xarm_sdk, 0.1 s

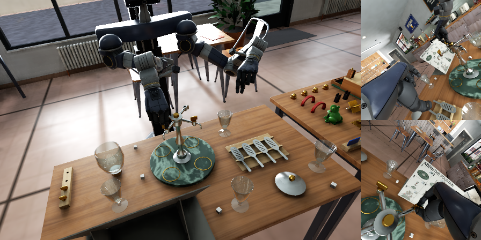R 660 -80 272, 8 0 -100, 100 -3 8, 0, tips 16 39 124, 17 53 125, 6 45 63, -10 43 56, -22 42 51. L 578 272 281, 36 -36 -86, -61 61 -50, 48, tips 15 -4 124, 15 -89 125, 6 -43 74, -10 -40 66, -21 -39 59. Base. Camera 1288 -164 765, -78 18 -61, 30 95 -10
right.set_servo_cartesian([659.9, -80.0, 271.9, 175.1, 0.0, 88.4])
right.set_gripper_position(0)
right.move_thumb(15.8, 38.8, 124.0)
right.move_index(16.9, 53.5, 125.1)
right.move_middle(6.2, 45.0, 63.0)
right.move_ring(-10.4, 42.9, 55.8)
right.move_little(-21.8, 41.6, 50.9)
left.set_servo_cartesian([578.2, 271.6, 281.2, -149.8, -0.1, -134.7])
left.set_gripper_position(422)
left.move_thumb(15.0, -3.8, 124.2)
left.move_index(15.2, -89.3, 125.4)
left.move_middle(5.7, -43.5, 73.9)
left.move_ring(-9.7, -39.9, 65.8)
left.move_little(-21.2, -38.8, 59.5)
base.move(0.0, 0.0, 0.0)

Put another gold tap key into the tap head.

right.set_servo_cartesian([660.5, -80.3, 269.4, 175.1, 0.0, 88.4])
right.move_thumb(20.2, 60.8, 115.0)
right.move_index(20.2, 33.0, 115.1)
right.move_ring(-10.1, 42.4, 55.9)
right.move_little(-21.3, 41.2, 51.7)
left.set_servo_cartesian([578.1, 271.3, 281.4, -149.8, -0.1, -134.7])
left.set_gripper_position(420)
left.move_thumb(14.8, -3.6, 124.0)
left.move_middle(5.7, -43.5, 74.0)
left.move_ring(-9.7, -39.9, 65.9)
left.move_little(-21.1, -38.8, 59.5)
